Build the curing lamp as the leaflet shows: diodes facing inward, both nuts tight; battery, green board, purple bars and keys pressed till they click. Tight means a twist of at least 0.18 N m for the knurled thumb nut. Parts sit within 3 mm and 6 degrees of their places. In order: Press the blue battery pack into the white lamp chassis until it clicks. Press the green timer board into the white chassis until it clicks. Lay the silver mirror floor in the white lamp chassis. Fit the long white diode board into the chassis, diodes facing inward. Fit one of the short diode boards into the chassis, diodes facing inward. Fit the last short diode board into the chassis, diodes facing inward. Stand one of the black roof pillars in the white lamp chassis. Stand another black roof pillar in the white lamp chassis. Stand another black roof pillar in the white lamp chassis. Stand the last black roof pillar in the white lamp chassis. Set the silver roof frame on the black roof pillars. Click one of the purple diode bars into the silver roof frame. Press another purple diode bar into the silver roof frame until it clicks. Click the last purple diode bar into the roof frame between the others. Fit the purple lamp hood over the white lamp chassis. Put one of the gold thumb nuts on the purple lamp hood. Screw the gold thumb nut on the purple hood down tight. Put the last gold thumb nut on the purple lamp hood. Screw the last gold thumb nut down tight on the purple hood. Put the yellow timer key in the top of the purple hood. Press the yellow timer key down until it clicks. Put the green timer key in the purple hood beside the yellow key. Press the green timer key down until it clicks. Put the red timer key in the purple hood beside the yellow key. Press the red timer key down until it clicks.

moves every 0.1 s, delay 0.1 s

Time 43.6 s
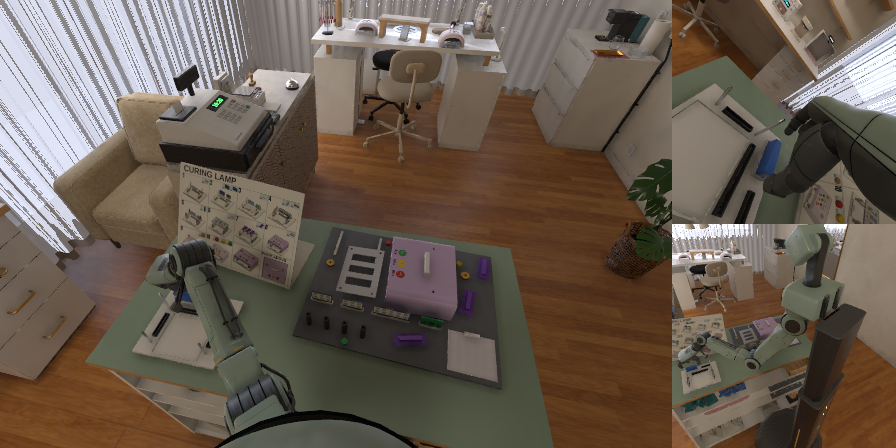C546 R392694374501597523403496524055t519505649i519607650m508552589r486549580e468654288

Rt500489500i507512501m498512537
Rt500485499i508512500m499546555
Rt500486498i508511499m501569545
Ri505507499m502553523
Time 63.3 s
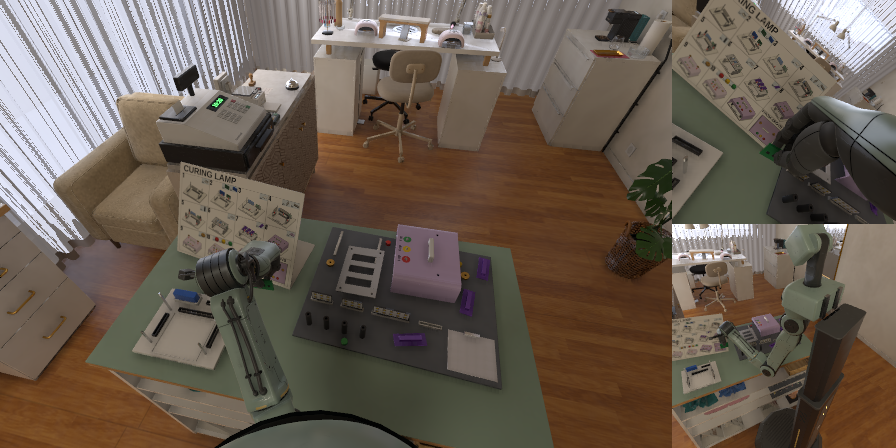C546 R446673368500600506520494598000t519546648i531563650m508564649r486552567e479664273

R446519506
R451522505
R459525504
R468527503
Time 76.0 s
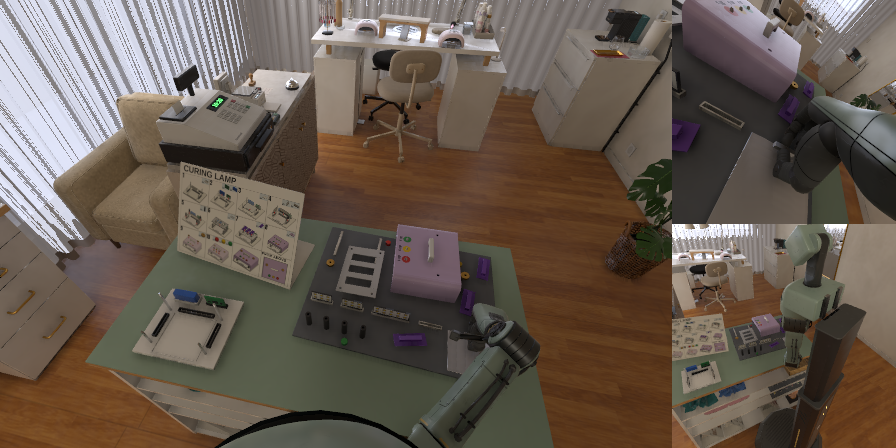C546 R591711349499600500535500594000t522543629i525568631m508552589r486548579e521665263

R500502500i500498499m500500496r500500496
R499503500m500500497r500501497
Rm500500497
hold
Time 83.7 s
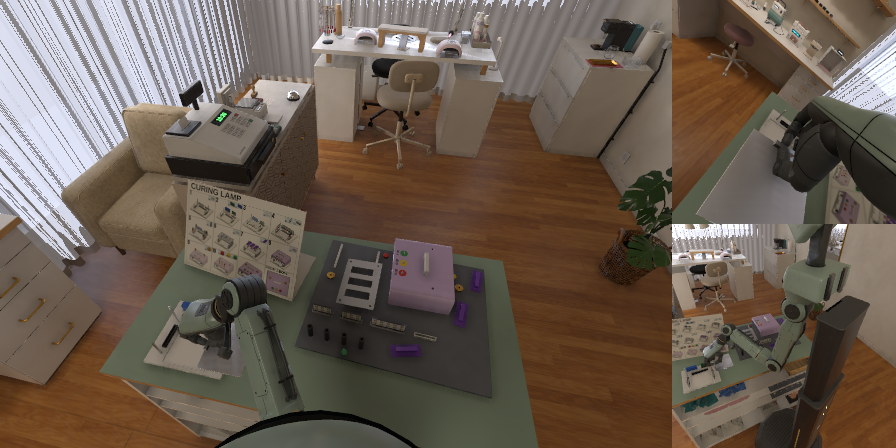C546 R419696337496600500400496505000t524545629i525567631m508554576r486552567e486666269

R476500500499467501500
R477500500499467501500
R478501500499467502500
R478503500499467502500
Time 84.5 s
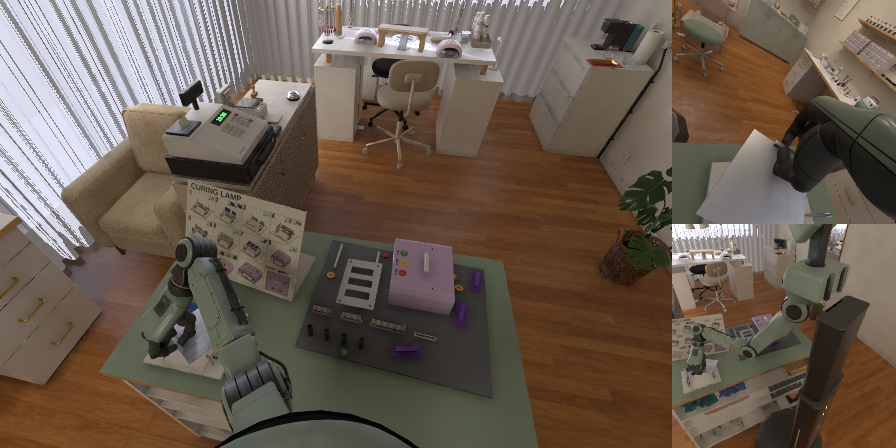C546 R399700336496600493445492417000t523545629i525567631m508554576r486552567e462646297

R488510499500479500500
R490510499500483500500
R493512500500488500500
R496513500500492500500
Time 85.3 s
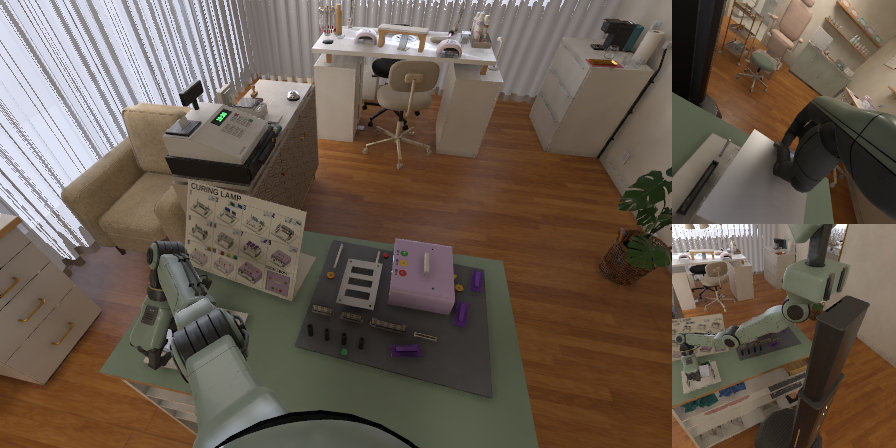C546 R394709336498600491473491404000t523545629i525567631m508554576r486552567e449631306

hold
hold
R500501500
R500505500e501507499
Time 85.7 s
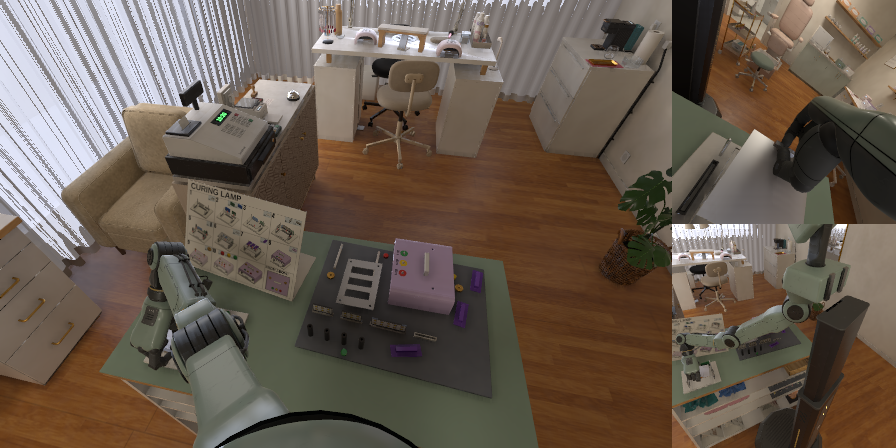C546 R394709336498600491473491404000t523545629i525567631m508554576r486552567e449631307

R500513500e501516498
R501520500e501523498
R500523501e501523499
R500522501e501523499
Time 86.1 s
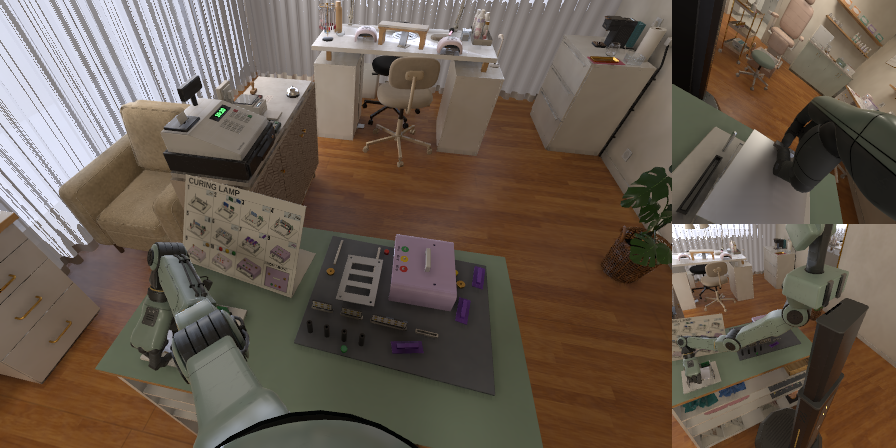C546 R394709336498600492473491404000t523545629i525567631m508554576r486552567e449630306

R500517500e501520499
R500510500e501511499
Re499502499
hold
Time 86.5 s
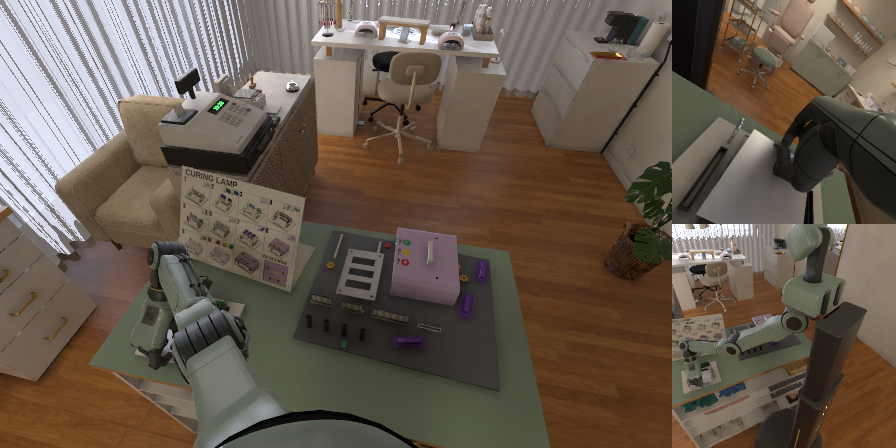C546 R394709336498600491473491404000t523545629i525567631m508554576r486552567e449631306

hold
hold
R500501500501499500500
R501502499502497499500
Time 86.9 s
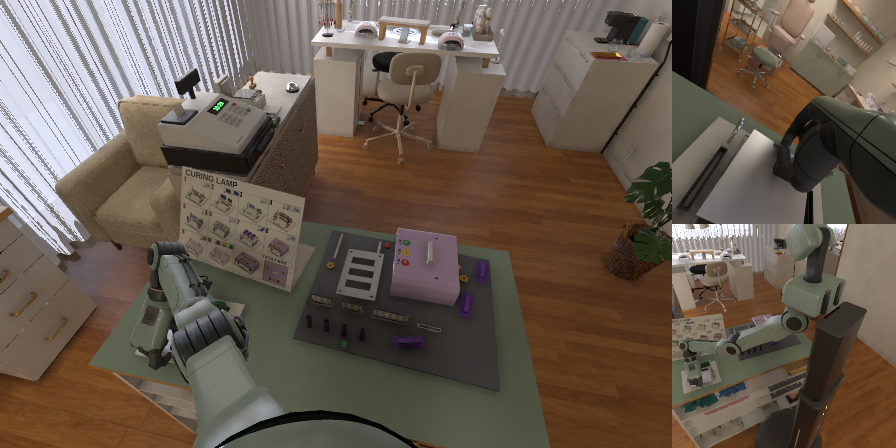C546 R394709336498600492473492404000t523545629i525567631m508554576r486552567e449631306

R502504498503495498500
R502505499504494498500
R501504499503495498500
R500502499502497498500
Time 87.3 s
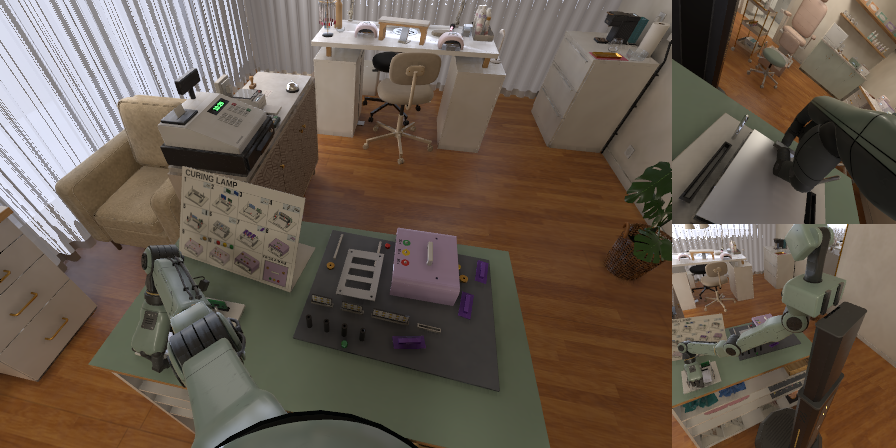C546 R395711336501600496480497402000t523545629i525567631m508554576r486552567e447631305

R500501500
hold
hold
R501502500
R501503500
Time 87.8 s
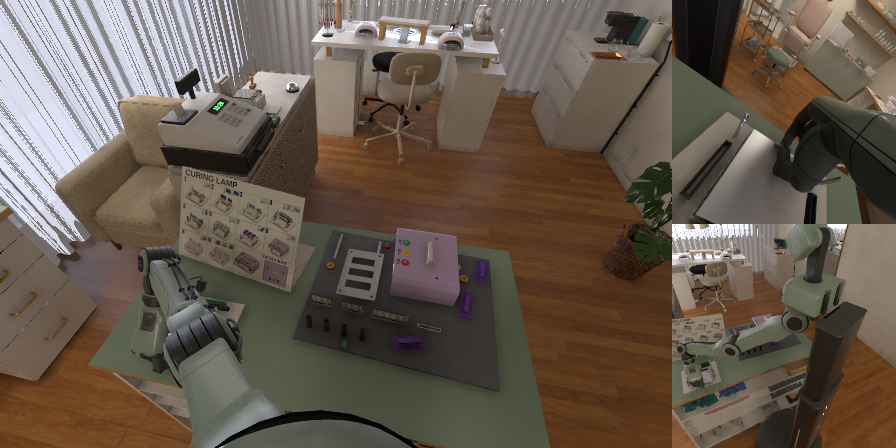C546 R395711336502600497481498402000t523545629i525567631m508554576r486552567e447631305

R500504500
R500504500
R500504500
R500503500
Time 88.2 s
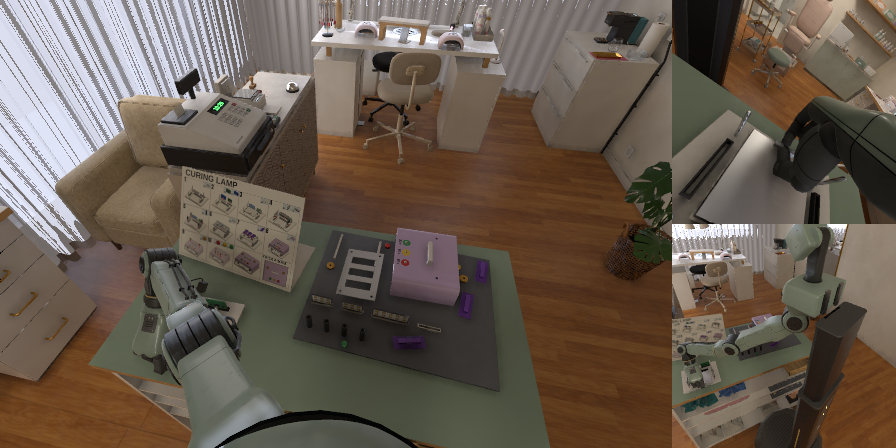C546 R395713336502600497481498402000t523545629i525567631m508554576r486552567e446629306

R500502500
R500502500
hold
hold
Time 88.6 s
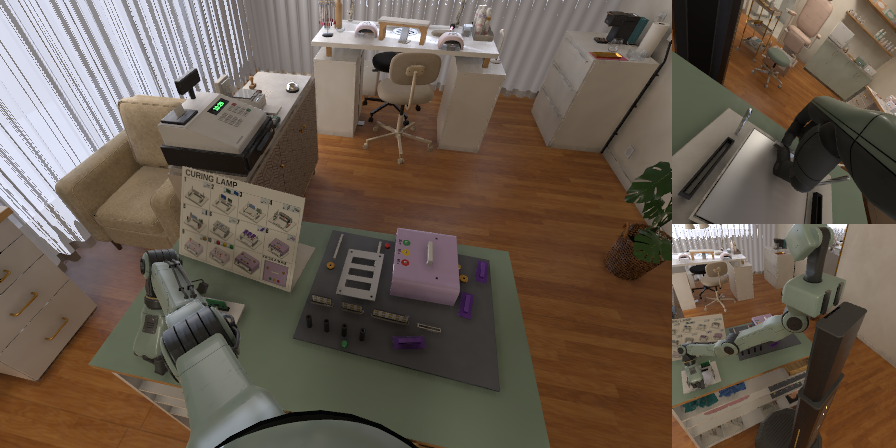C546 R395714336502600497481498402000t523545629i525567631m508554576r486552567e446629306

R500500500
hold
R500499500
hold
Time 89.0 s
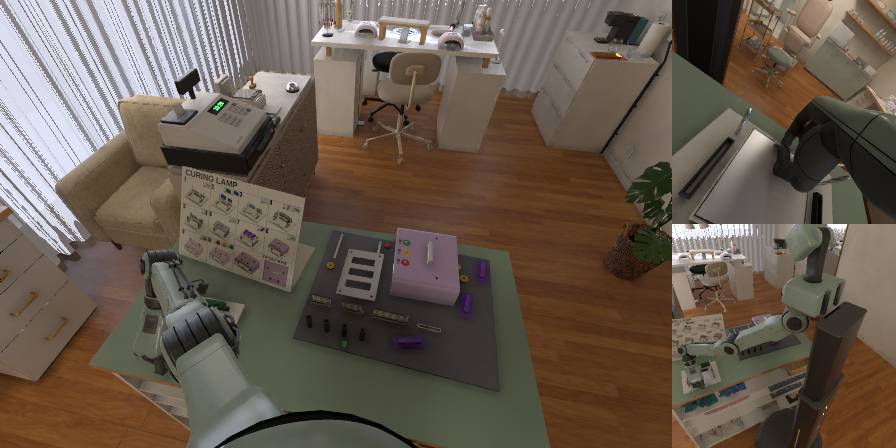C546 R395714336502600497481498402000t523545629i525567631m508554576r486552567e446629306

hold
Rt500505498i502493496
Rt500502499i501497499
Rt500499500i500501500
hold
Rt500499500i499501500
Rt500499500i500501500
Rt500497500i500503500
Rt500494500i499506499m500499504r500499503
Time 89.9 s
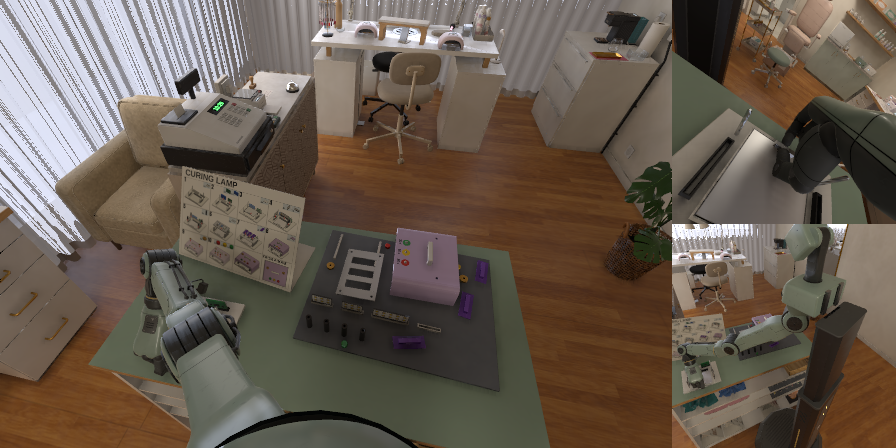C546 R395714336502600497481498402000t523542629i524570631m508554576r486552567e446629306

Rt499495499m500498508r500499506
Rt499498500i499503500m500498509r500499506
Rm500500507r500499507
Rm500501506r500499506
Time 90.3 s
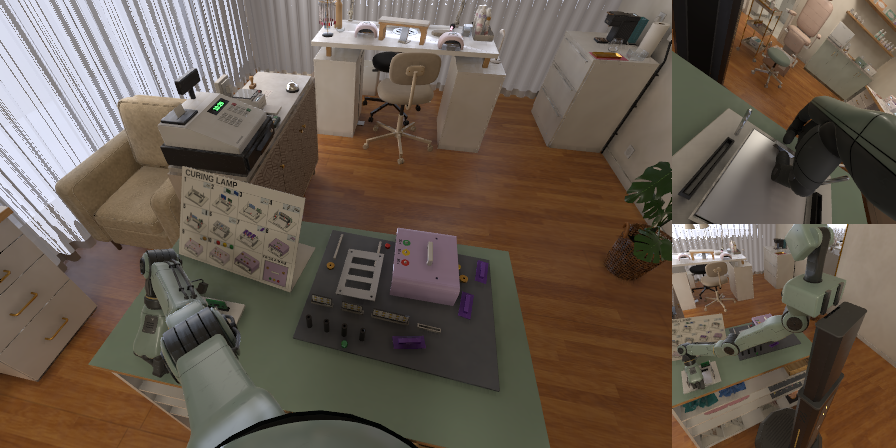C546 R395714336502600497481498402006t522538629i524575631m508552585r486550574e446629306

Rr500498505
R500499500r500499503
R500498500m500500502
R501495500
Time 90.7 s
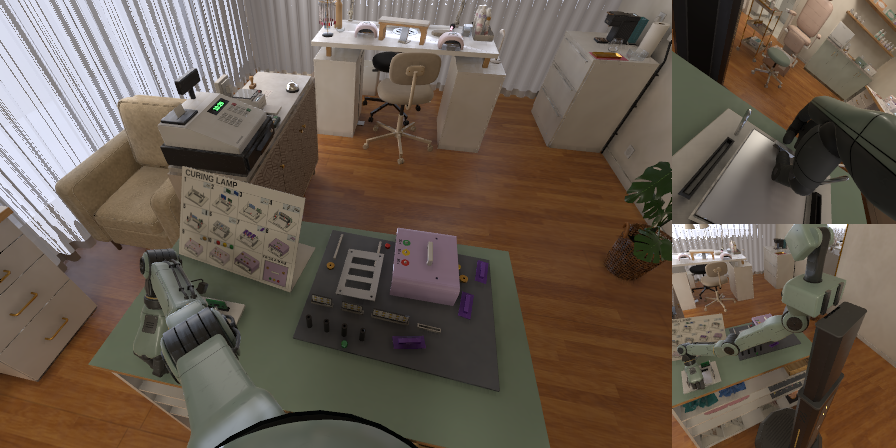C546 R395714336502600498481498402006t522539629i524575631m508552589r486549579e446629306

R501491500
R500486500
R500482499
R500485500
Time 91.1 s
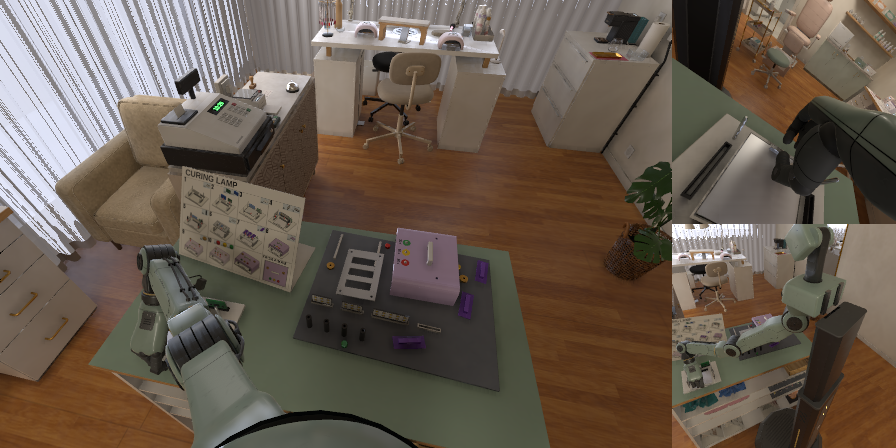C546 R395708336502600498481498402006t522539629i524575631m508552590r486549579e448633304

R501491500
R501496500
hold
hold
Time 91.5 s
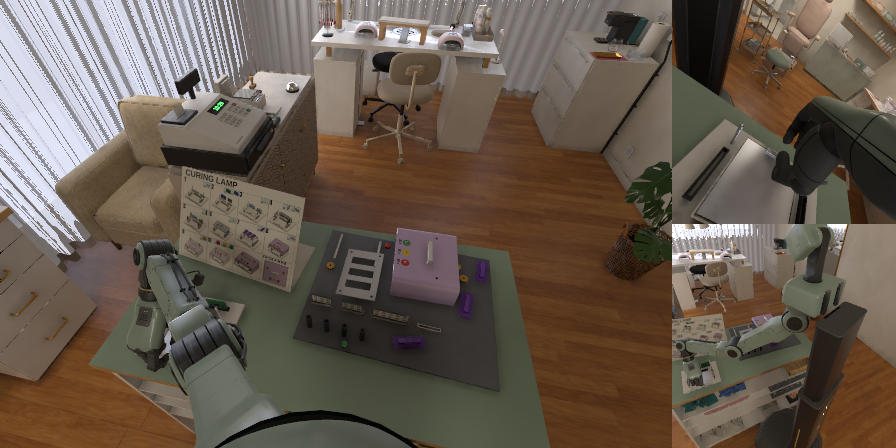C546 R395705336502600498481498402006t522539629i524575631m508552590r486549579e448634303

hold
Rt500496505i499505507m499500505
Rt500483515i499519516m498506526
Rt499465520i500537519m497533551
Rt501456513i507540511m499561552
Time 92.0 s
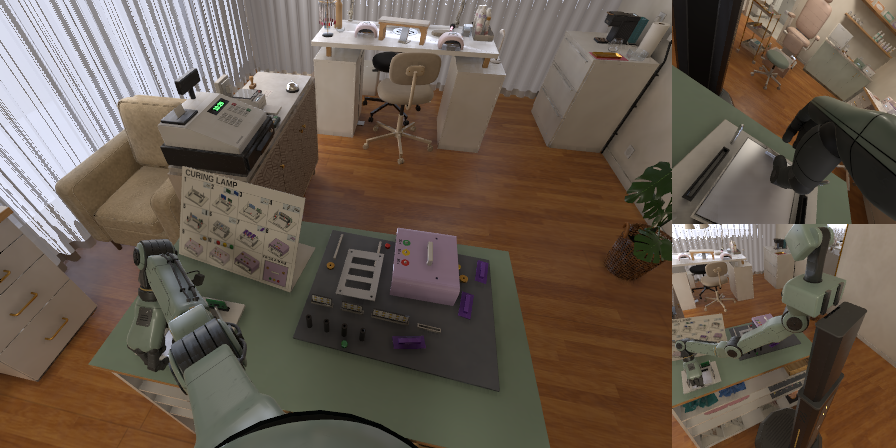C546 R395705336502600498481498402035t522522644i522595648m506558617r486549579e448634303

Rt500466504i505528502m502561533
Rt498481498i507514498m502542510
Rm502521501
hold
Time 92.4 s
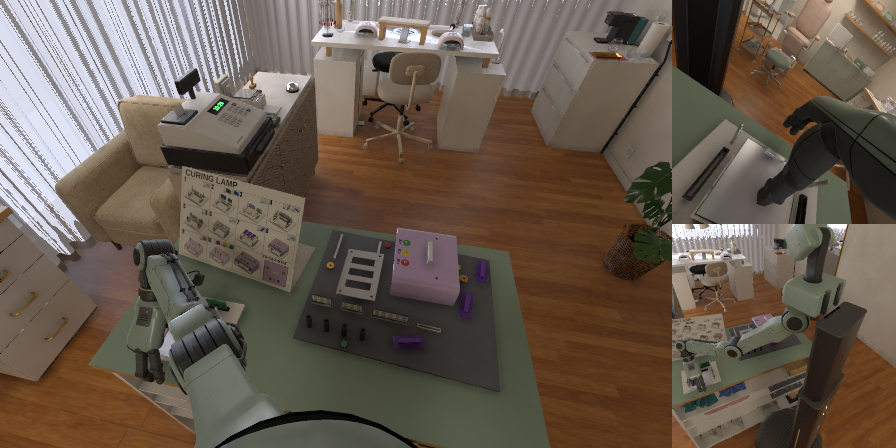C546 R395705336502600498481498402115t520488648i530624649m508621650r486549579e448634303

Ri501501500
hold
hold
hold
R500495502500503500500t500507502i500499501m500498500
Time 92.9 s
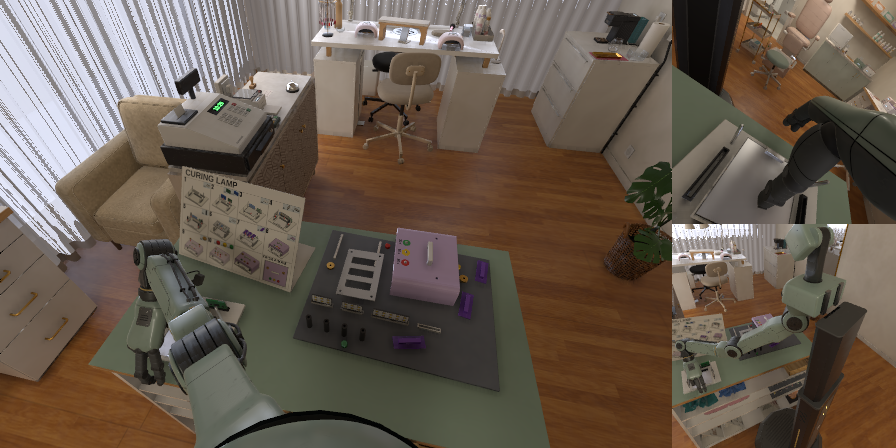C546 R395705336502600497481498402115t520487647i531625649m508626650r486549579e448634303

R500491504500506500500t500510502i500495501m500495500
R501490508499510500500t500513501i500492500m500492499
R501490512499516500500t500512500i500491500m500490500
R501489516500522500500t500510500i500490500m500489500
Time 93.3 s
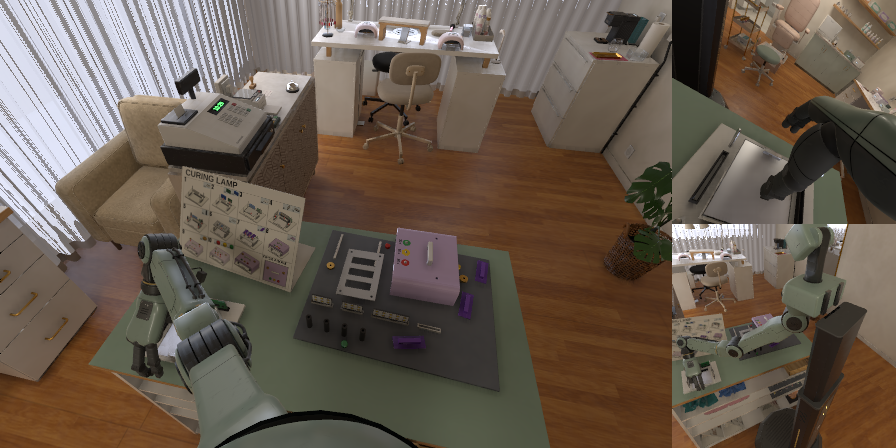C546 R395701339502600497466497406097t520501649i531616650m508618650r486549579e452635304

R503490519499526499500t500509500i500490500m500489500
R504491522499529499500t500510500i500489500m500489500
R505492524499531500500t500511500i500489500m500489500
R506493524499532500500t500511500i500489500m500489500
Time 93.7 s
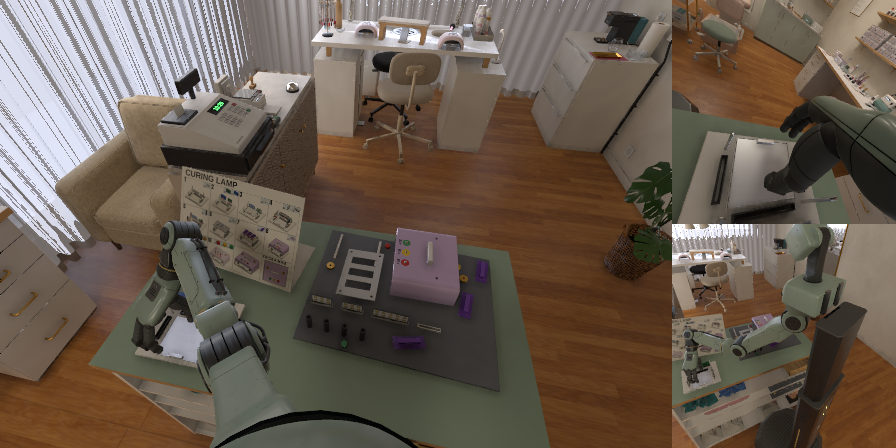C546 R397697349502600494429497430072t520513649i531603650m508604650r486549579e460640304

R507493524499532500500t500509500i500489500m500488500
R508494524499532500500t500509500i500489500m500488500
R510495524499532500500t500508500i500489500m500489500
R513494525499531500500t500509500i500489500m500489500
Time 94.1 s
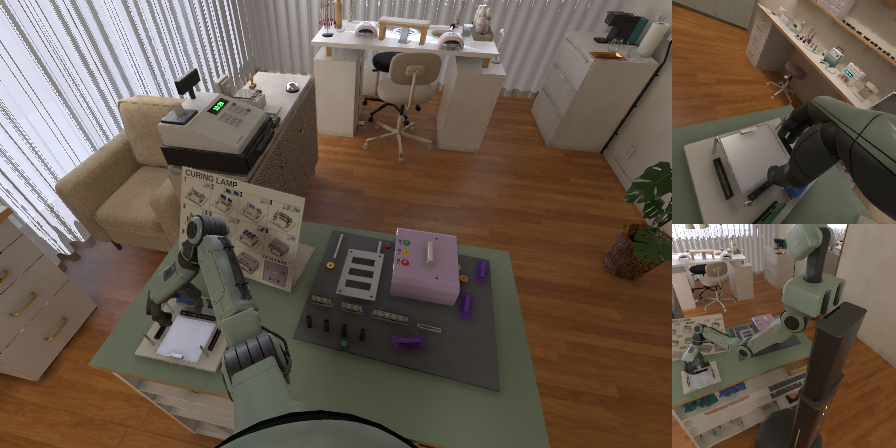C546 R400694359499600492404497472047t520524649i531589650m508589650r486549579e468646302

R516494524499530500500t500502500i500495500m500495500
R519495523499529500500t500503500i500496500m500495500
R521495521499527501500m500499500
R526493518499523501500t500506498i500496499m500497499r500500499
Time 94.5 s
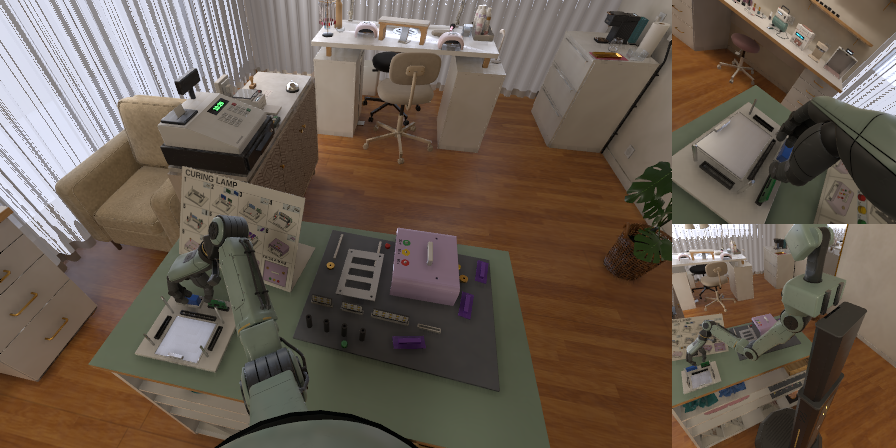C546 R408691370494599490401496517036t520528649i531583650m508582650r486549579e475651297

R531491514499519501500t500502500i500499500m500499500r500500501
R537490512498517501500
R542488510498516501500r500500501
R545486506498513501500
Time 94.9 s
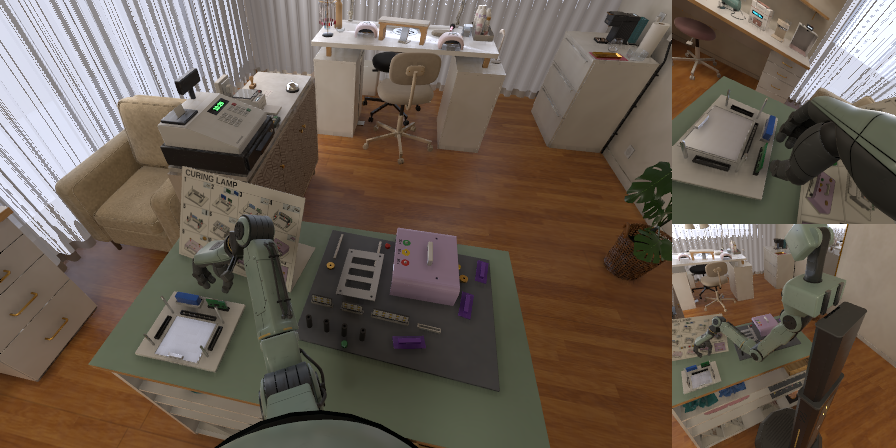C546 R424686375489599490410495543033t520530649i531582650m508581650r486549580e483655293

R544484501498510501500
R544484499497509501500
R545485499497509501500
R545487498497509501500
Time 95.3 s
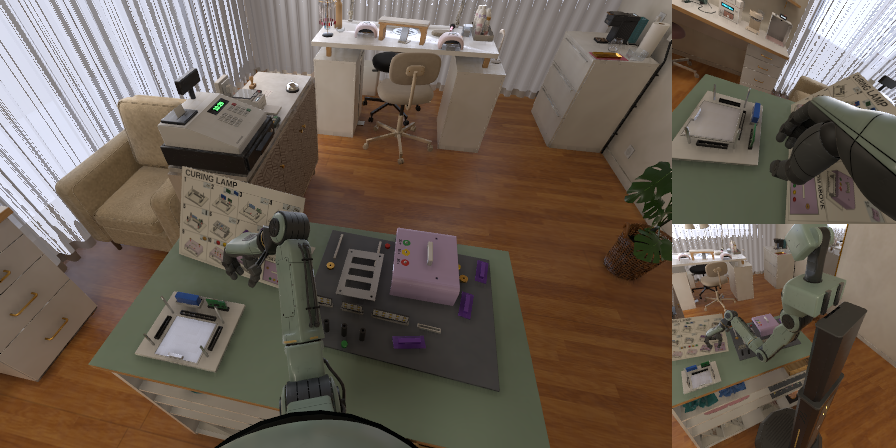C546 R443679376485598489418494557033t520530649i531582650m508581650r486549580e491658290

R546488498498508501500
R548492497498506502500
R548497497497504502500
R547502500497505502500
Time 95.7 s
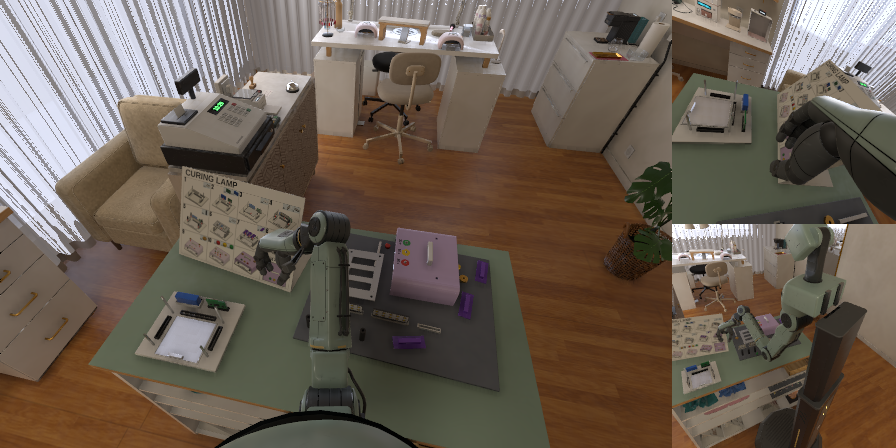C546 R464676375480597488425493566033t520530649i531582650m508581650r486549580e499660288

R546507503497508502500
R545512505498509502500
R543515505498508502500
R541517505498507502500
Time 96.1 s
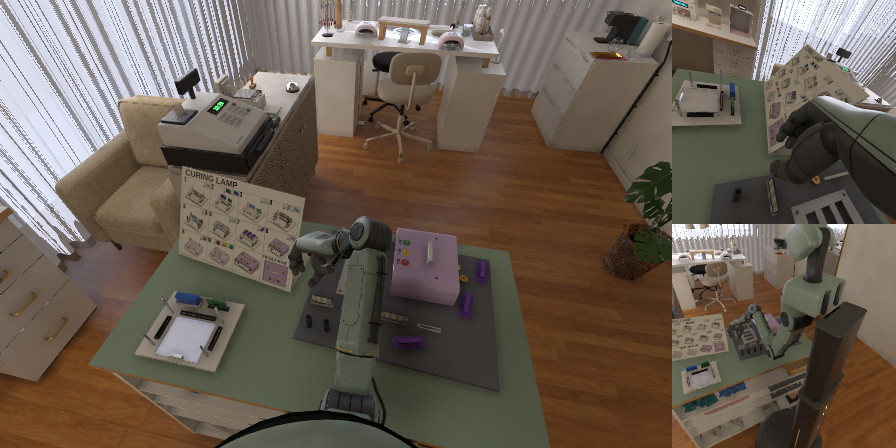C546 R484680376474596487434492575033t520530649i531582650m508581650r486549580e507660286

R540517505498508502500
R541515503499512502500
R543511500499516502500
R542509496499517502500
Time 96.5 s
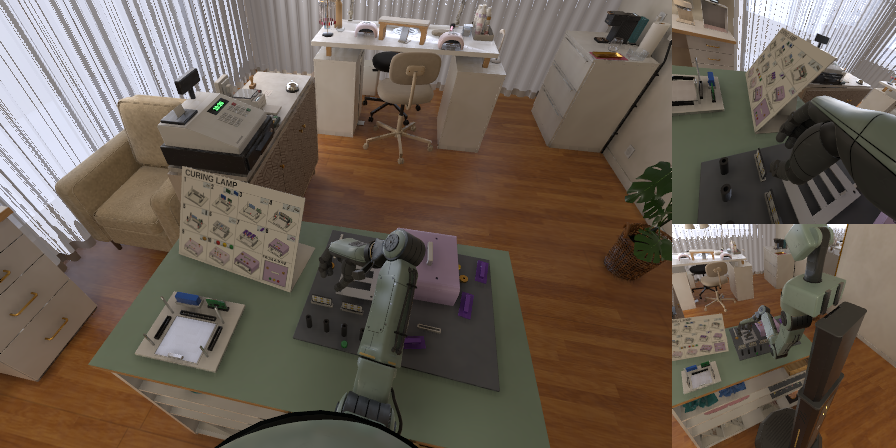C546 R502687378468594490449492586033t520530649i531582650m508581650r486549580e512661282

R540508494499517502500
R539507490499520502500
R539506486500524502500
R537505482500525502500
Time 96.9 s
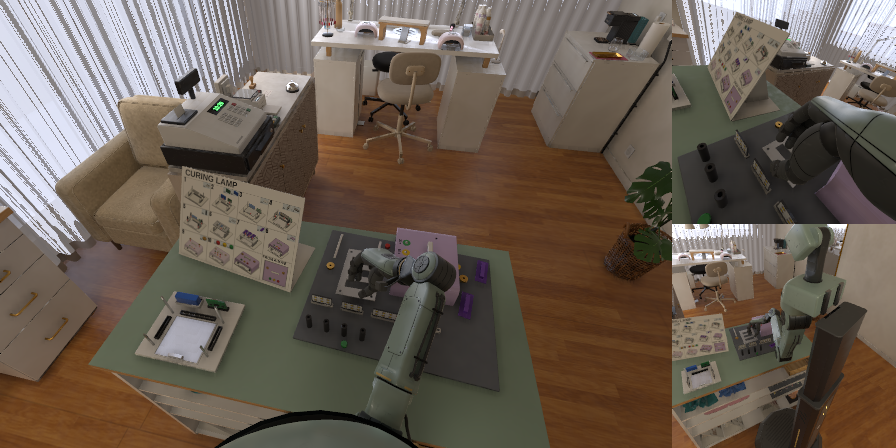C546 R520690374462593500478491597033t520530649i531582650m508581650r486549580e514664272

R533505480500525502500
R528506481500523502500
R523508483500520501500
R518509486500516501500
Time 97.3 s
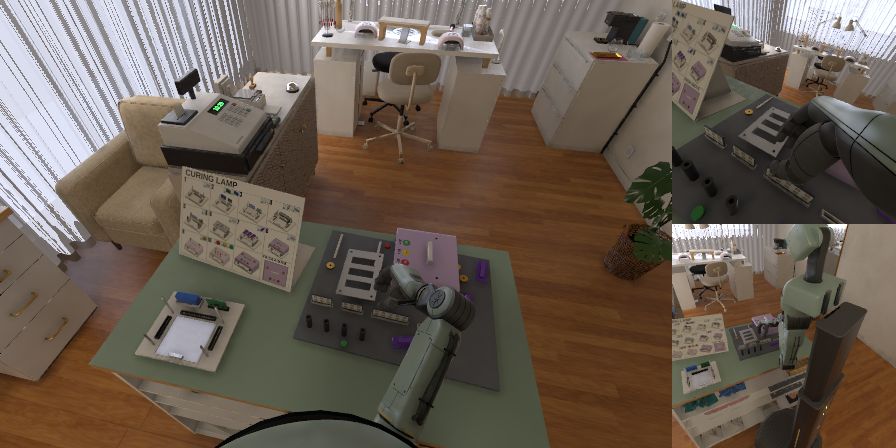C546 R533692367461591513513491599033t520530649i531582650m508581650r486549580e509668260

R513511489500512501500
R507512494500507500500
R502512498
R499508499
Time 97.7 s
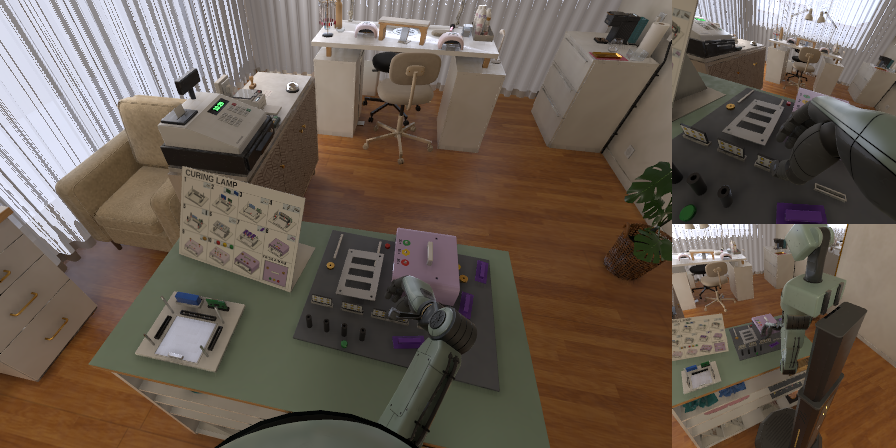C546 R537697364462591518525491596033t520530649i531582650m508581650r486549580e506669255

hold
hold
R500499500
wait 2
R500506501t500503500i500498500m500498500
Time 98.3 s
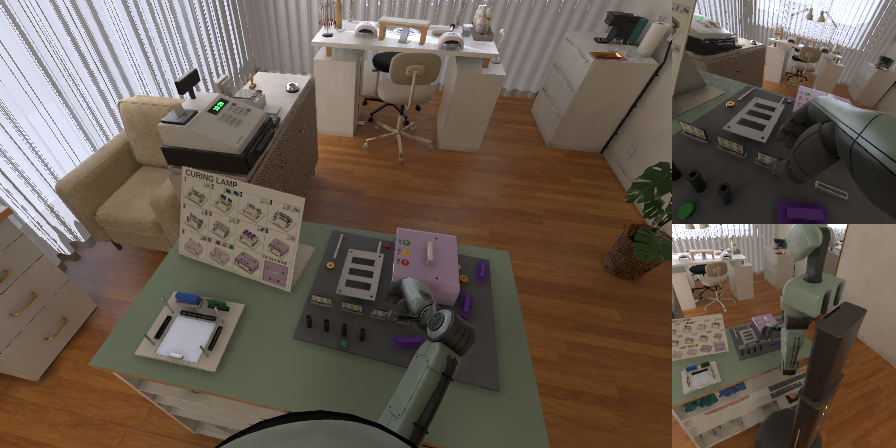C546 R537698364462591518525491596033t520530649i531582650m508581650r486549580e506669255

R499513502t500506500i500495500m500495500
R499515501t500506500i500495500m500495500
R500513500499500500500t500506500i500495500m500495500
R500510500t500505500i500495500m500495500
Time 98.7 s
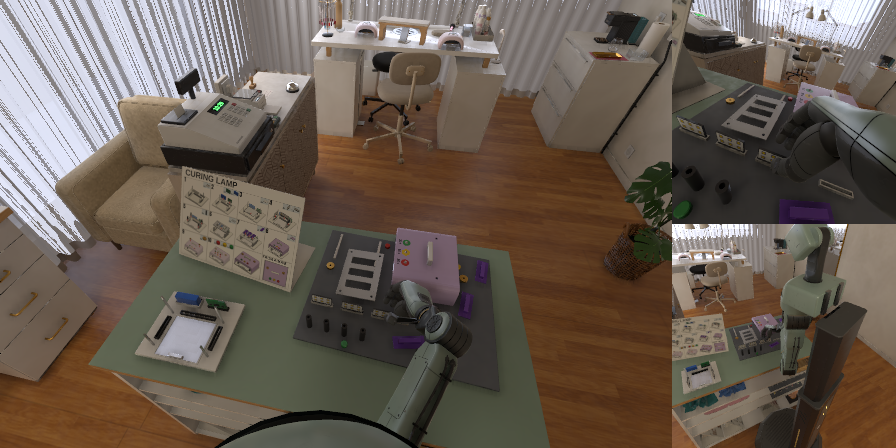C546 R536703364462591518525492597023t520536649i531577650m508577650r486549580e506669254

R500506500t500505500i500495500m500495500
R500503500t500505500i500494500m500495500
Rt500505500i500494500m500495500
Rt500505500i500494500m500495500
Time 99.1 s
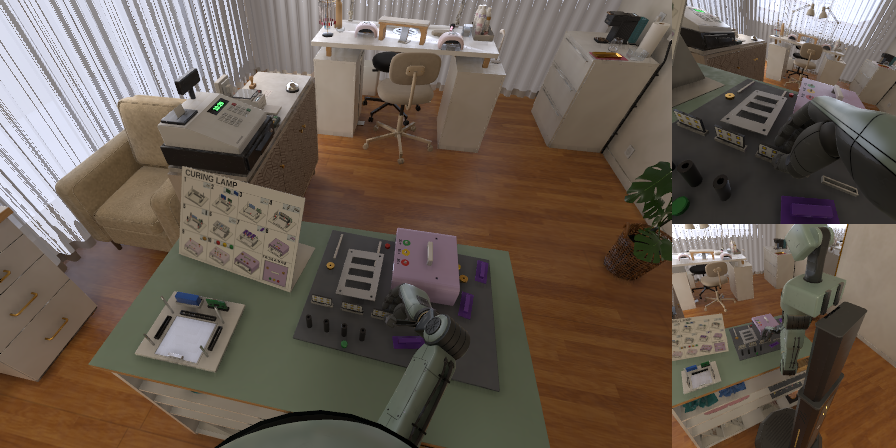C546 R536705364462591517525492597011t520541649i531571650m508571650r486549580e506669254

Rt500506500i500494500m500495500
Rt499506500i500494500m500495500
Rt499501500i500498500m500495500
Rt500506497i499496498m500498498r500500499
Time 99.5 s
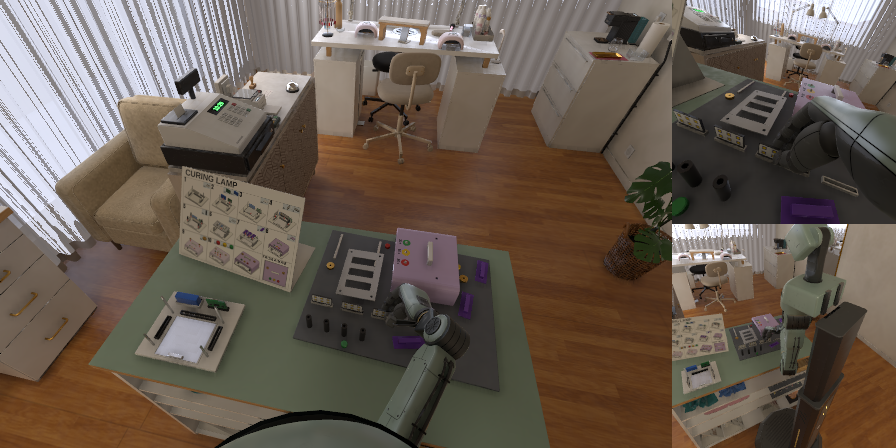C546 R536705364462591517525492597001t520545650i531566651m508566650r486549580e506669254

Rt501513495i498494497m500496497r500500496
R500498500t502518493i498493497m499495496
R500495500t502516494r500500496
R500491500i498492497r500500497
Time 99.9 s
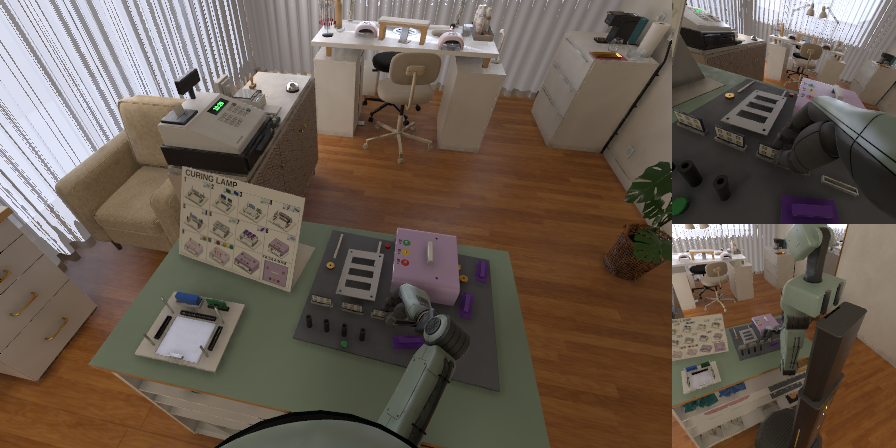C546 R536705364462591517525492597000t520547648i531565650m508565649r486549577e506669254

R500489500r500500497
R500492500t502515495r500500497
Rr500501497
hold
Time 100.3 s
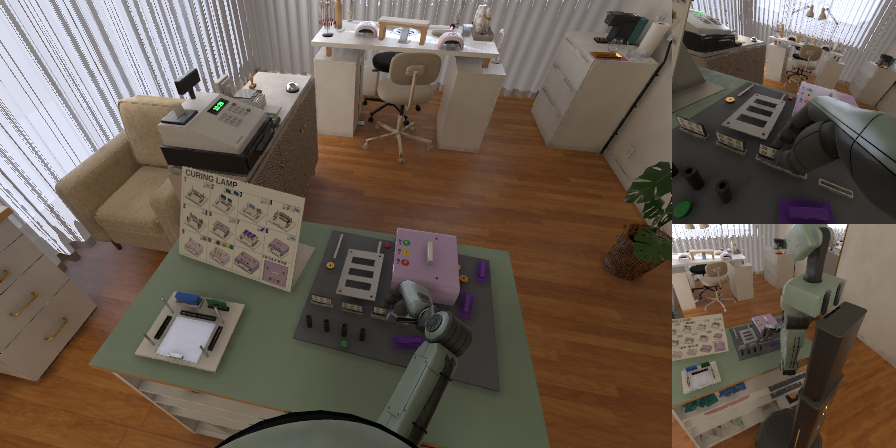C546 R536701364462591517525492597000t519547648i530565650m508565649r486549573e506669255

Rr500501497
hold
Rr500501497
R500499500
